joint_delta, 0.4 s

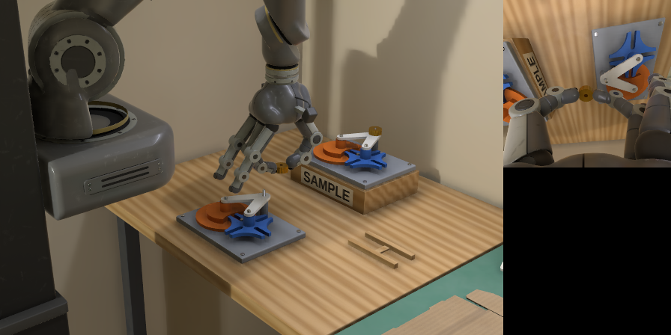R joints 23 39 37 125 -57 36 -128, 486 76 98, 1 1 -100, -98 19 0, 22, tips 0 -25 158, 30 110 168, 0 20 160, -30 112 167. Torso joints 831. Base. Camera -360 -906 674, 57 72 -41, 78 -62 -1

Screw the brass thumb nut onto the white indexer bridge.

R528498528527466495372486t500503499i500500500m500495498r500500500 B500500500
